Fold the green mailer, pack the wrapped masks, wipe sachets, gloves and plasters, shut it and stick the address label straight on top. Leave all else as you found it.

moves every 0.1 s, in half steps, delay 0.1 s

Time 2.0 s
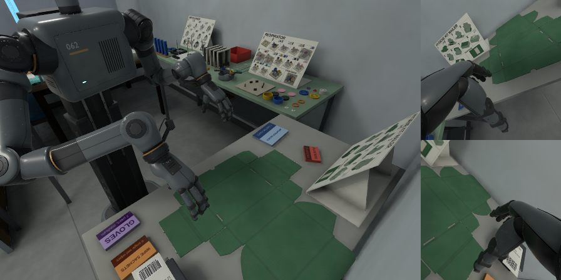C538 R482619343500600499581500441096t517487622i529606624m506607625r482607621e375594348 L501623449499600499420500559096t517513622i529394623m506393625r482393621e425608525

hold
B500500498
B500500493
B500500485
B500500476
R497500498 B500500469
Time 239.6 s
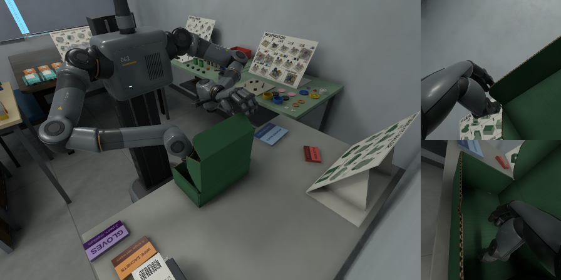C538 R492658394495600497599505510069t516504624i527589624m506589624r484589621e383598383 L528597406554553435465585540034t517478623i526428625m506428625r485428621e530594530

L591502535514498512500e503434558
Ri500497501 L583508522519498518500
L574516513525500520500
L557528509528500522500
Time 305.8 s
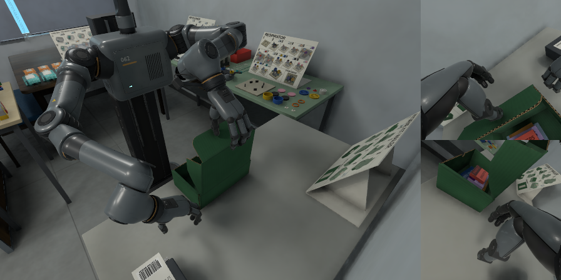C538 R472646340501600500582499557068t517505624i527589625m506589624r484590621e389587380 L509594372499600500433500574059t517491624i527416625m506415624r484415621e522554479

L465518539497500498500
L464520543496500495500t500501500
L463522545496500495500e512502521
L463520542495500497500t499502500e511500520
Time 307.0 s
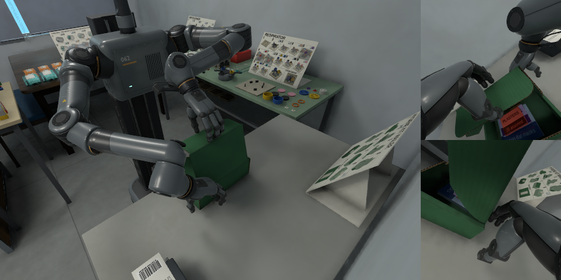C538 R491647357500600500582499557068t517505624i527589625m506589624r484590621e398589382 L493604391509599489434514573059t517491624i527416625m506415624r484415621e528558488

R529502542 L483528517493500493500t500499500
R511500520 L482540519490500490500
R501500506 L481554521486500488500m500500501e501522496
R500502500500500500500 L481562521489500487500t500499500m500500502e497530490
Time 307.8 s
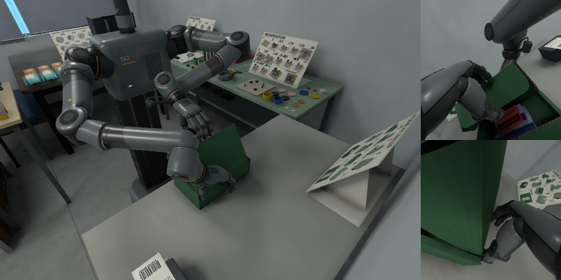C538 R500646368501600499582500557068t515504623i527589625m506589624r484590621e401590384 L484616400529589465440545566059t517492624i527416624m506416625r484415621e528566486

Rt503501500i500501500 L500544500484500484500
R497500500 L500534503481500482500m500500499
L502524501484500484500
L502514497
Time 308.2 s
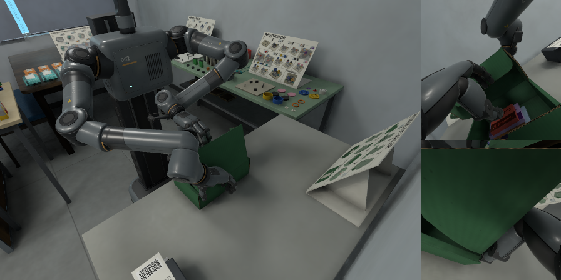C538 R500647368501600500582500557068t517505623i527589625m506589624r484590621e401590383 L484625400539580454447561559060t517491624i527415625m506415625r484415621e525574482

hold
hold
Rt500499500
L495494507503502502500t500495500i500504500m500505500r500505500e503488502
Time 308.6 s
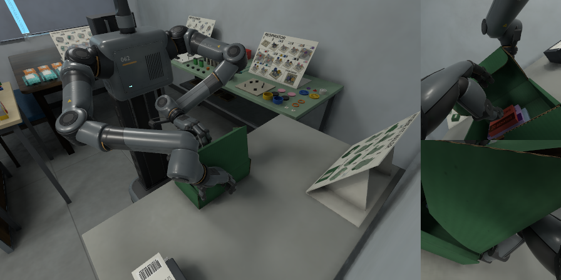C538 R500647368501600500582500557068t518505623i527589625m506589624r484590621e401590383 L485627400542577452449564557059t517491624i527415625m506416624r484415621e524575481

Rt500499501 L490482517509504509500e511478513
L487466525515504513500i500504500e519474525
L488448528522502518500t500497500m500501500e519466528
Rt499500500e500504500 L489436526524500522500t501491499i500505499m500502500e518458530
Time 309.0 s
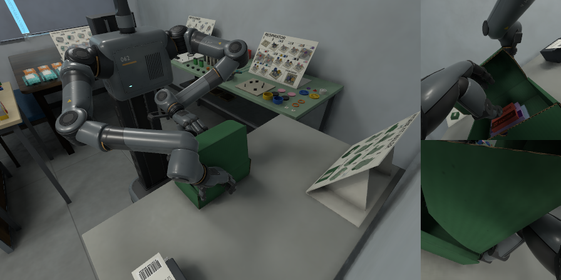C538 R500647368501600500582500557069t518504624i527589625m506589624r484590621e401590383 L483623403537582456446558562051t517487624i527419625m506420624r484420621e526572484

Rt499505500i500497500m500498500 L489432522525500523500t500499500i500501499m500500501e517456532
Rt500511500i500494500m500496500e499502502 L497430515527500521500i500499500m500499500e514458529
Rt500515499i499491500m500495500 L503432510527500521500m500499500e510460527
Rt500510499i500495500m500498500 L508434503525500520500t500502500e508460523
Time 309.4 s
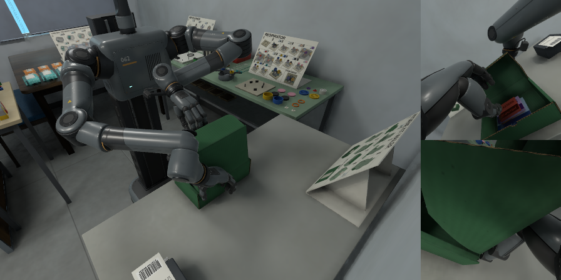C538 R500647368501600500582500557065t517506624i527588625m506588624r484590621e401591384 L481611408524592470440539570045t517483623i526422624m506421625r484420621e530563491

Rt500501500i500500501 L511432498525500520500e504462518
Rt500492500i500503500m500499500r500495500 L522432486525500523500e500462514
Rt500487500i501507500m500504500r500499500 L538434468525500523500
Rr500501500 L533450467520500517500
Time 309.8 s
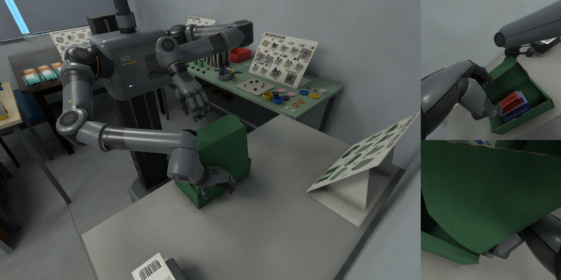C538 R500647368501600500582500557053t517515624i527583625m506585624r484588621e401591384 L483595408507599491435512575049t517486623i527420625m506420625r484420621e531554495

L517474483
L503494495502500501500
hold
L499500502500500500500
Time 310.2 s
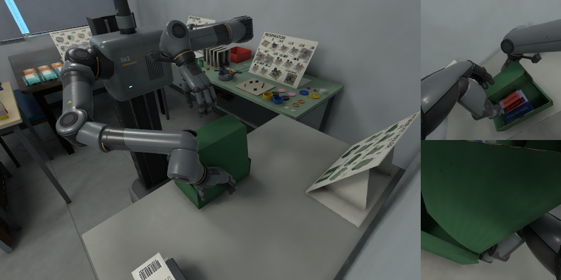C538 R500647368501600500582500557067t517505624i527589625m506589624r484589621e401591384 L487589404499600500435500576049t517486623i527420625m506420625r484420621e530551494

hold
hold
L527510472507500505500
L551520445512500511500
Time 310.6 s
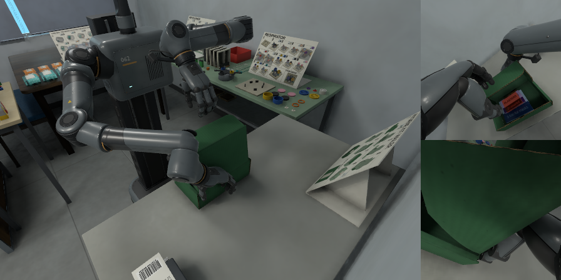C538 R500647368501600500582500557068t517505624i527589625m506589624r484589621e401591384 L487589404499600500435499576049t517486623i527420625m506420625r484420621e530551494

L560526432515500513500
L558532436514502512500
L546542449514500512500e488516469
L531550466512500511500e488516472
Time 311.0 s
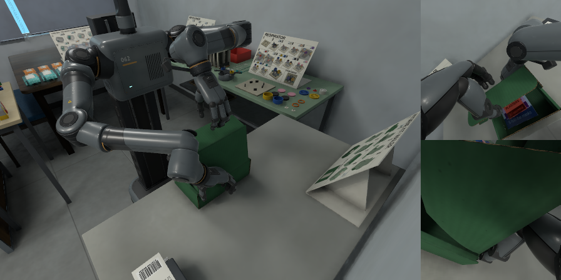C538 R500647368501600500582500557068t517505624i527589625m506589624r484589621e401591384 L498594391491599511436486576049t517486623i527420625m506420625r484420621e528555488

L516548482505500506500e495518487
L503544495
L500538500
L498536503498500499500
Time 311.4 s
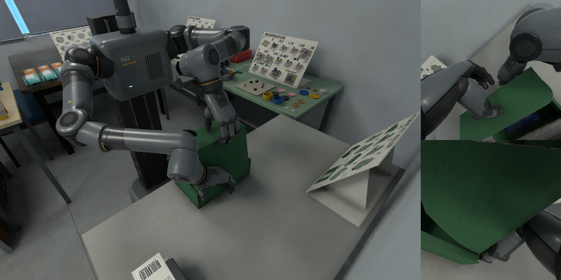C538 R500647368501600500582500557068t517505624i527589625m506589624r484589621e401591384 L502604387485598516437478574050t517486623i527420625m506420625r484420621e526558484

L487532518490500490500
L475526531479500481500
L471524538473500479500t500498500
L471526538472500478500
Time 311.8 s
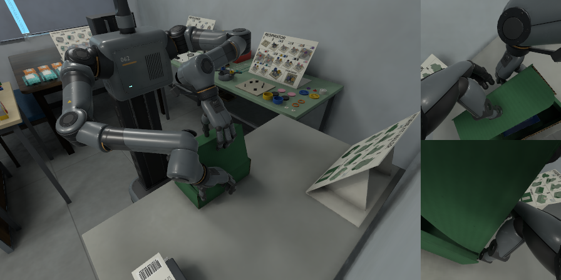C538 R500647368501600500582499557068t517505624i527589625m506589624r484589621e401591384 L501610389490599511436485575051t517487623i527420625m506420625r484420621e529562488

L470530535473500476500t500498500
L474530530476500478500e507516515
L482520519485500487500t499499500
hold
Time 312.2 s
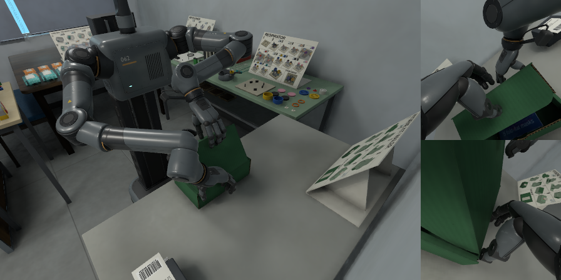C538 R500647368501600500582500557068t517505624i527589625m506589624r484589621e401591384 L494615396509599489436514576049t517485623i527420625m506420625r484420621e531565493

hold
hold
L493514510489500492500t500501501
L486528520478500482500
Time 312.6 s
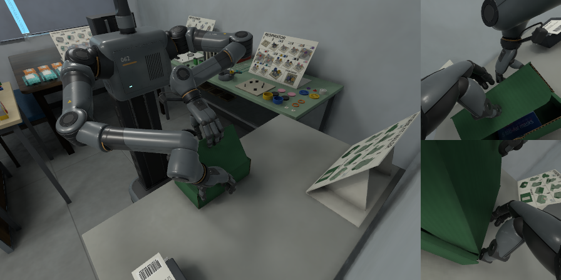C538 R500647368501600500582500557068t517505624i527589625m506589624r484589621e401591384 L493616397510599486436517575048t517485623i527420625m506420625r484420621e531566493

L481536523475500477500
L481538521475500477500
L486538517473500479500
L491538513473500479500e491530489
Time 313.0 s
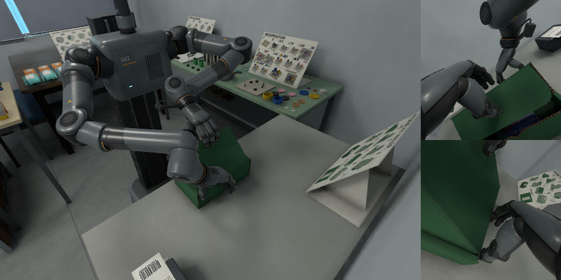C538 R500647368501600500582500557068t517505624i527589625m506589624r484589621e401591384 L490622401524592470441539571049t516486624i527420625m506420625r484420621e531573494

L492536511473500479500
L490532510477500481500
L494520505485500487500t500500499
L499508502t501500499
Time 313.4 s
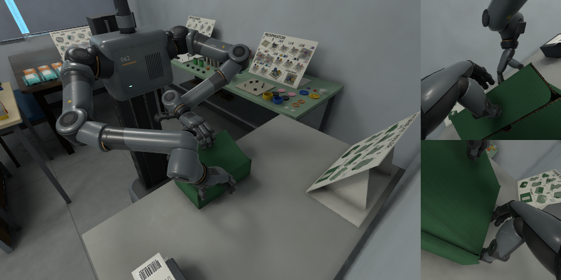C538 R500647368501600500582500557068t517505624i527589625m506589624r484589621e401591384 L488628403536582455447557563050t516486624i527420625m506420625r484420621e529580491

Ri500500499
hold
hold
L502500497
L503502495498500499500
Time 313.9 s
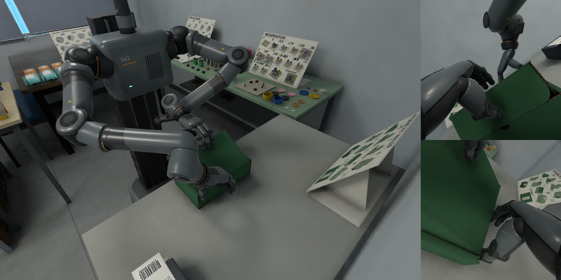C538 R500647368501600500582500557068t517504624i527588624m506589624r484589621e401591384 L488629404539578452449562560050t517486623i527420625m506420625r484420621e528581491

L501510496495500497500
L497520500493500495500t500499501
L495526504495500494500t501498501
Ri500501501 L495524504496500495500
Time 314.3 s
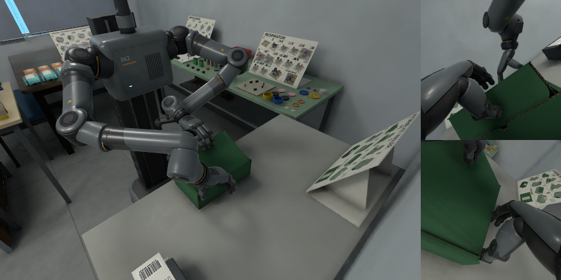C538 R500647368501600500582500557068t517504624i527588624m506589624r484589621e401591384 L488631404540576450450564558050t516487623i527420625m506420625r484420621e527582490

L499514502
L500506500
hold
hold
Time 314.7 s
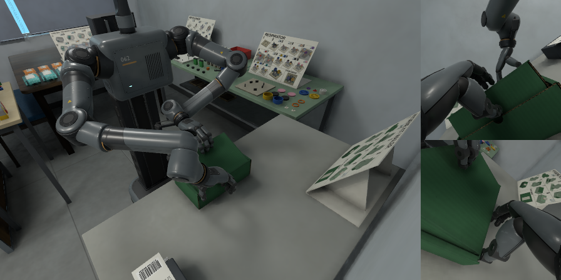C538 R500647368501600500582500557068t517504624i527589625m506589624r484589621e401591384 L487634404542575449452566557049t517486624i527420625m506420625r484420621e527585490

L502504501509500509500e503490502
L500506503518500516500
L500504503522500518500
L498504503523500519500
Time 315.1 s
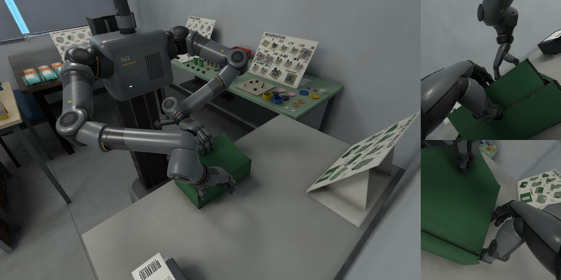C538 R500647368501600500582499557068t517504624i527589625m506589624r484589621e401591384 L487635405536582455447557563049t517485624i527420625m506420625r484420621e527583490

L497508505524500522500t500501500i500501500m500501500
Ri500500499 L499508504524500522500e507484510
L500508503525500520500i500502500e507478505
L502508501525500520500i500501500m500502500
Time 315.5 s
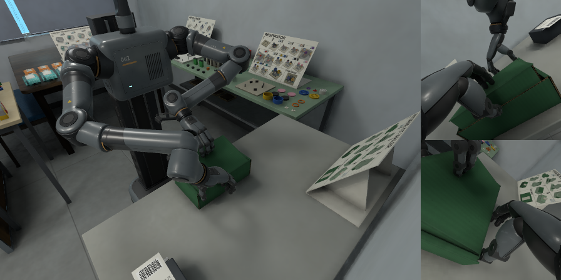C538 R500647368501600500582499557068t517504624i527589625m506589624r484589621e401591384 L486637406523593471440537571049t517486624i527420625m506419625r484420621e529581493

L500512500522500518500
L498516499518500516500
L500518500517500514500m500503500
L500518500515500513500
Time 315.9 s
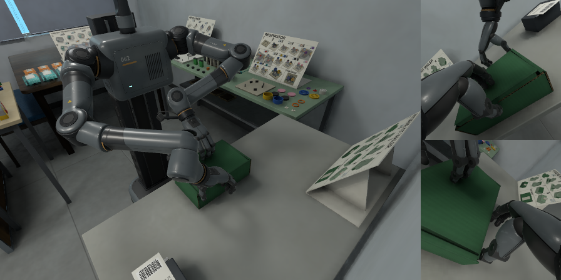C538 R500647368501600500582500557068t517504624i527589624m506589624r484589621e401591384 L486640406510599486437517575049t517486624i526421625m506419625r484420621e530578494

L501514498509500509500
L500512500
L500512500503500502500
L500516500
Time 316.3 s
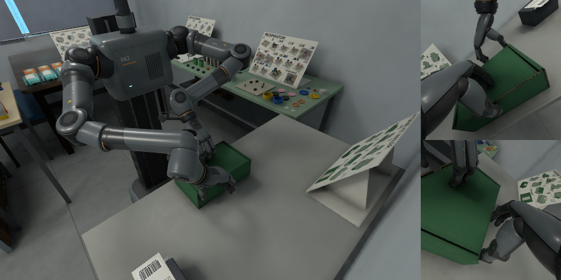C538 R500647368501600500582500557068t517504624i527589624m506589624r484589621e401591384 L486642406506599491436510576048t517486624i526421625m506421624r484420621e530579494

Ri500500501 Li500499500
hold
hold
L500512503m500500501
Ri500499500 L500494503
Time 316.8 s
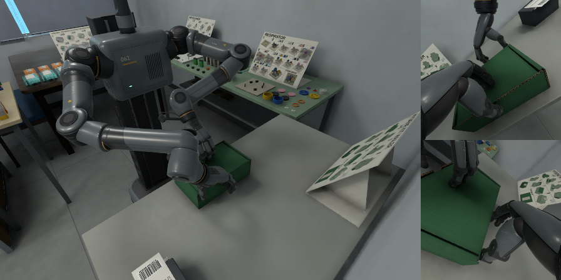C538 R500647368501600500582500557068t517504624i527589625m506589624r484589621e401591384 L486642406506599491436510576048t517486624i526421624m506421624r484420621e530579494

L500476503i500499500e503480500
L500474500
Lm500499500
Li500501500
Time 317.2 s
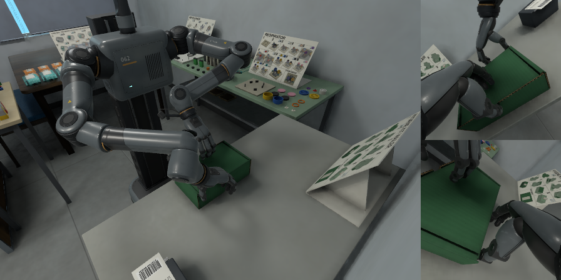C538 R500647368501600500582500557068t517504624i527589625m506589624r484589621e401591384 L486638407505600493436509576049t517486624i527420625m506421625r484420621e530576494

hold
R496498495500502500500t500503500i500499500m500497500r500498500 L501496498t500503499i500498500m500497499r500498500
R472490468500510500500t500509500i499493500m500492500r501492500 L506482499t500508499i501492500m500492499r499492500
R446480437500520500500t500512500i499490500m500488500r501488500e447486482 L514470500500504500500t500513500i501487500m500487500r499487500
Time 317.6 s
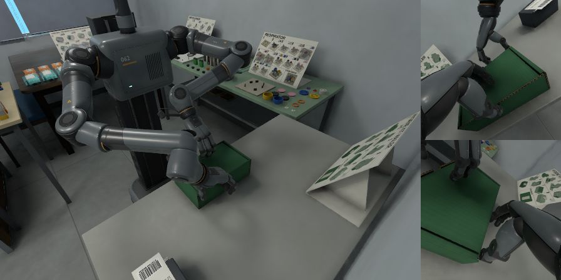C538 R499646367501600500583500556065t517506624i527588625m506587624r484588621e400590383 L486638407505600493436508576052t517487624i527419625m506419625r484419621e531576494

R436474425501526498500t500512500i499490500m500489500r501488500e438482480 L544474497498512499500t500517500i502484500m500484500r499485500
R439474427501526498500t500503500i500496500m500495500r500495500e442484486 L577486496497518498500t500517499i501487500m500483500r498483500
R454472443501530496500t500502500i500495500m500497500r500497500 L596492499497522498500t500514498i501490500m500486500r499489500
R472470460501532491500t500499500i500498500m500500501 L595494504496522499500i501494500r499492499
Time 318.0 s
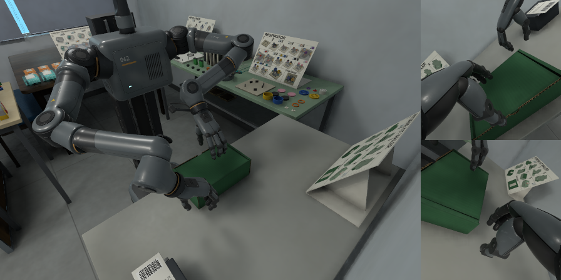C538 R487642353502600500591499542043t517517624i526578625m506576624r485576621e388587380 L495633406505600492442510581087t517505623i528402625m506401625r483401622e534571502

R477466467501534488500t500504499i500496499m500498500 L594494503494522498500i501495499
R476468468501536488500t500501500i500499500m500499500 L585494501495520497500e506476553
R476468468504536488500t500503500i500497500m500498500 L552496500498512499500r500499500
R476468468504534488500t500507499i500495499m500497499 L518498498
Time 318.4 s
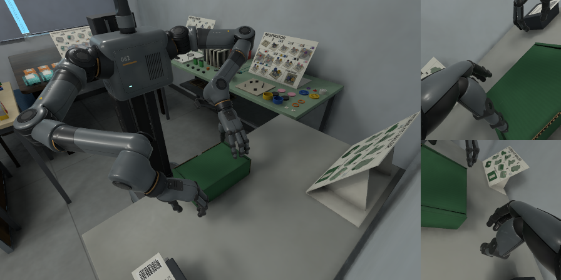C538 R481634344510599499599490514039t517518623i526574625m506575625r485575621e376585379 L516632406505599488457513589096t517513622i529394624m506393625r482394621e536566516

R474468467501534488500t500501500i500501500m500500499
R470470469499534487500t500498500i500502500m500501500 L500500500498500499500
R463478476498534486500 L499500502
R455486480495534487500i500501500
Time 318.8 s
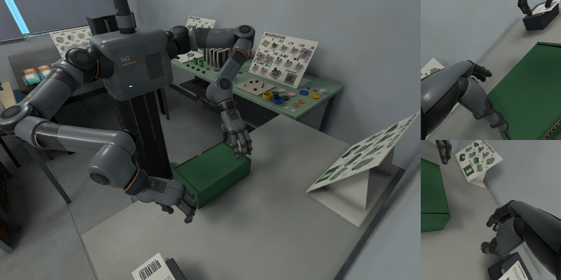C538 R475627338519598496597481488037t517520623i526574625m506574624r485575621e365583380 L517632406505599487458514590096t517513622i529394624m506393625r482393621e536565518

R452488481492534487500
R452488481492532487500
R454490482493532485500
R455492480493534485500e454512524
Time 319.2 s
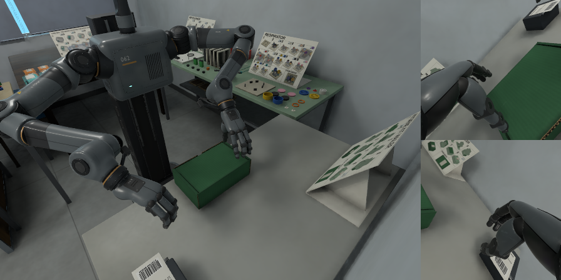C538 R466625334525596486590472468039t517519623i526574625m506574624r485575621e351581384 L517632406505599487458514590096t517513622i529394624m506393625r482393621e536566518

R455492480495534487500e459524527
R456490479494532488500e465536529
R456492479492534487500e471544531
R456492479492534487500e477550533
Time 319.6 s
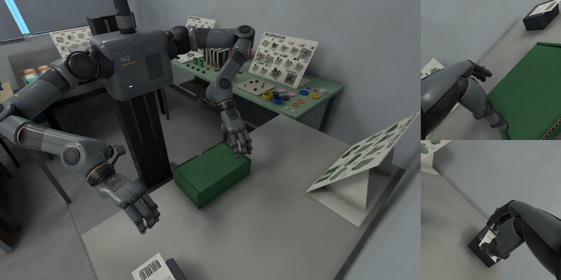C538 R456622329531591473575460447039t517519623i526574625m506574624r485575621e342586390 L517632406505599487458514590096t517513622i529394624m506393625r482393621e536566518

R455492478493534485500e480554535
R456492479492532487500
R470496486496522492500
hold
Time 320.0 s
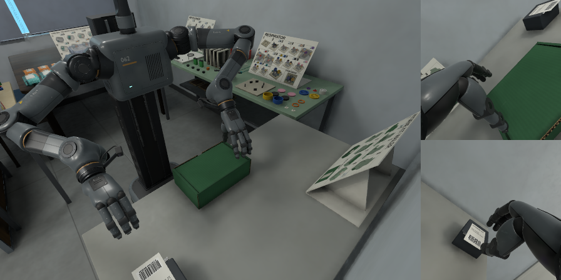C538 R447620325532586461556450434039t517519623i526574625m506574624r485575621e337596397 L517632406505599487458514590096t517513622i529394624m506393625r482393621e536566518

hold
hold
R506534492487500491500
R510566485475500480500
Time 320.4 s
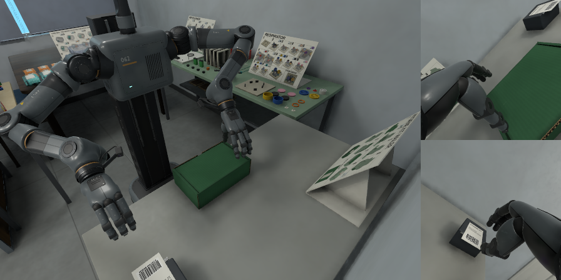C538 R447620324533585459554448434039t517519623i526574625m506574624r485575621e337598398 L517632406505599487458514590096t517513622i529394624m506393625r482393621e536566518

R511588488473500476500
R510586490472500478500
R516578482476500483500
R524564473484500488500
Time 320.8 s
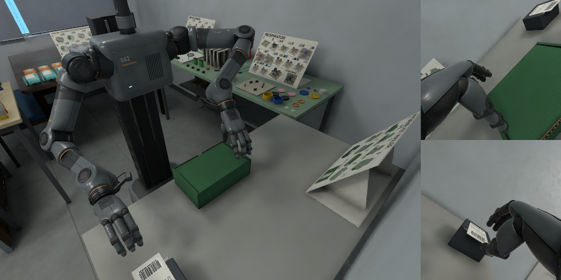C538 R449637320545570444544428446039t517519623i526574625m506574624r485575621e349626415 L517632406505599487458514590096t517513622i529394624m506393625r482393621e536566518

R531540473491500491500
R530518475
R523504475
R519500477
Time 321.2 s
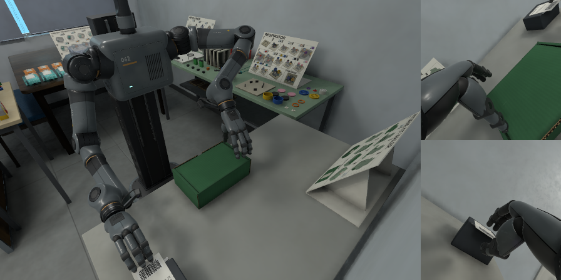C538 R455644315549564440541423451039t517519623i526574625m506574624r485575621e369636424 L517632406505599487458514590096t517513622i529394624m506393625r482393621e536566518

R512500484
R505500493
hold
hold
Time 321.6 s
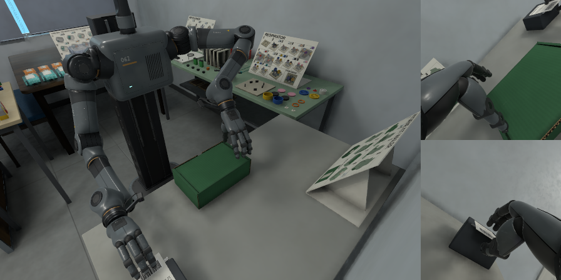C538 R458644311549564440541423451039t517519623i526574625m506574624r485575621e374635421 L517632406505599487458514590096t517513622i529394624m506393625r482393621e536566518

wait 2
Rt500505500i500495500m500495500r500495500
hold
Ri500495500m500495500r500494500
Rt500503500i500495500m500495500r501494500
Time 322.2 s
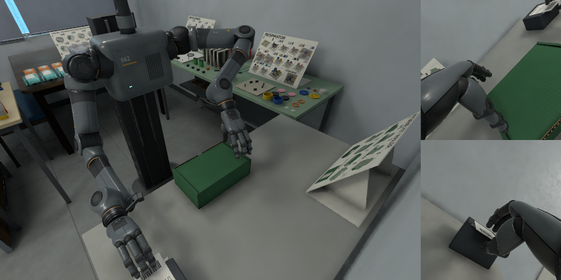C538 R458644311548564440541423451030t517523623i526570625m506570625r485571621e374635421 L517632406505599487458514590096t517513622i529394624m506393625r482393621e536566518

Rt500503500i500495500m500495500r501494500
Rt500503500i500495500m500495500r501494500
Rt500503500i500495500m500495500r501494500
Rt500503500i500495500m500495500r501494500
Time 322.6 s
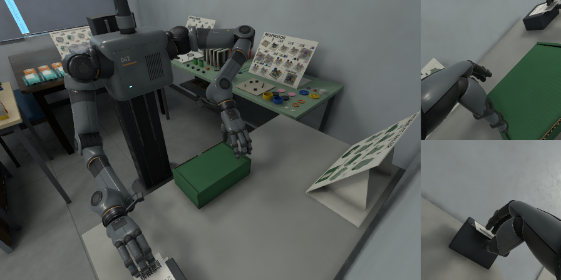C538 R458644311548564440541423451021t517526623i525564625m506564625r486563621e374635421 L517632406505599487458514590096t517513622i529394624m506393625r482393621e536566518

Rt500504500i500495500m500495500r501494500
Rt500504500i500495500m500495500r501494500
Rt500504500i500495500m500495500r501494500
Rt500504500i499495500m500495500r500495499
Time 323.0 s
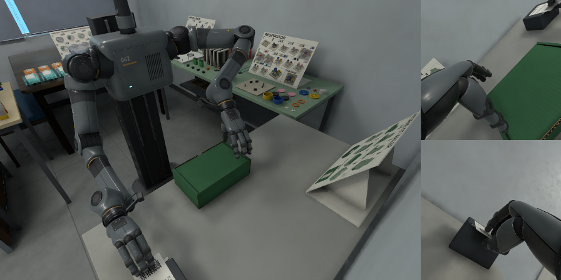C538 R458644311548564440541423451012t517530623i525559625m506559625r487556621e374635421 L517632406505599487458514590096t517513622i529394624m506393625r482393621e536566518

Rt500504500i499494500m500495500
Rt500504500m500499500
Rt500504499i500498499m500498499r500497500
Rt501511497i500495497m500496498
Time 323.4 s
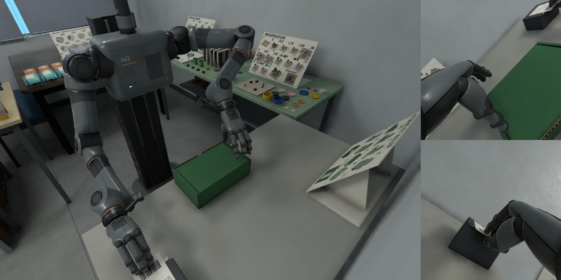C538 R458644311548564440541423451005t517533624i524553625m506555625r487551621e374635421 L517632406505599487458514590096t517513622i529394624m506393625r482393621e536566518

Rt502517494i499491496m500494497
Rt502518494i499491496r500497499
Rt502517494i499490496m500492496r500496498
R500498500i499489496r500495498
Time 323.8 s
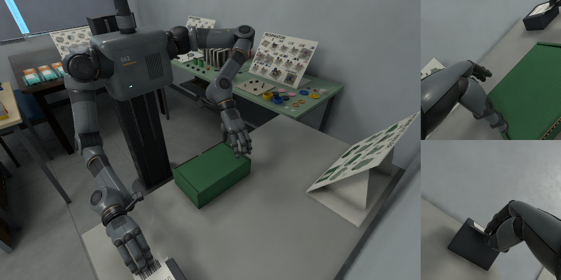C538 R458643311548563440541423451000t517537623i524552624m506554625r487551621e374635421 L517632406505599487458514590096t517513622i529394624m506393625r482393621e536566518

R500482500
R500468500m500493497
R500460503r500495498
R497452508i499489496r500499499
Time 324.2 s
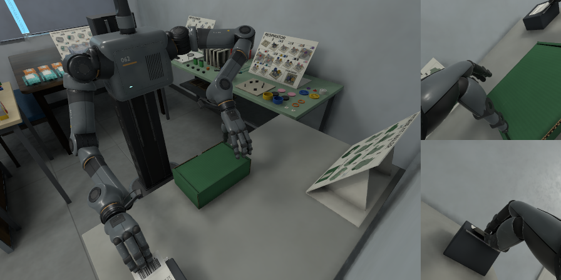C538 R458639311548564440541423451000t517539622i524551624m506551624r487547620e370634419 L517632406505599487458514590096t517513622i529394624m506393625r482393621e536566518

R492444511e446470469
R486440517e436464469
R477438525e433464477
R467438540e426464490
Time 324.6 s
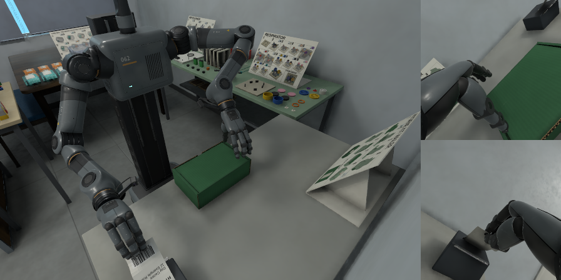C538 R456628313548564440541423451000t517539622i524550625m506551624r487547619e360628413 L517632406505599487458514590096t517513622i529394624m506393625r482393621e536566518

R458436556e417462503
R470446570e433472511
R502468577e467494518
R533486582498500499500e499514522
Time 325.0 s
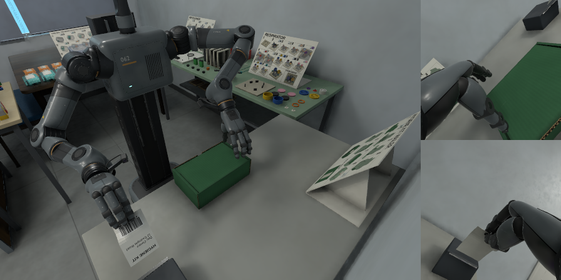C538 R449614327548564440541423451000t517539622i524550625m506551624r487547619e344621413 L517632406505599487458514590096t517513622i529394624m506393625r482393621e536566518

R549496584e517528524
R552500589e526532526
R550500592498500499500e529532528
R550498592e532530528
